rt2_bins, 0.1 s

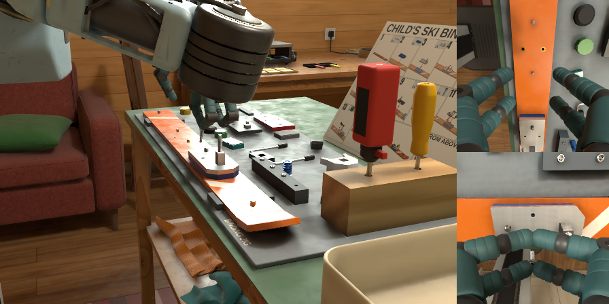R 356 -133 905, 0 0 -100, 0 -100 0, 0, tips 19 -6 108, 19 6 108, -19 7 108, -19 -8 108. L 354 58 944, 0 0 -100, 100 0 0, 40, tips 19 28 131, 19 -28 131, -19 -28 131, -19 28 131. Base. Camera 89 -955 1140, 32 90 -30, 94 -34 0

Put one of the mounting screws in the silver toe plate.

0 128 128 127 128 128 128 254 128 128 128 128 128 128 128 128 128 128 128 128 128 128 128 128 128 128 163 128 128 128 128 128 128 128 128 128 128 128 128 128 128 128
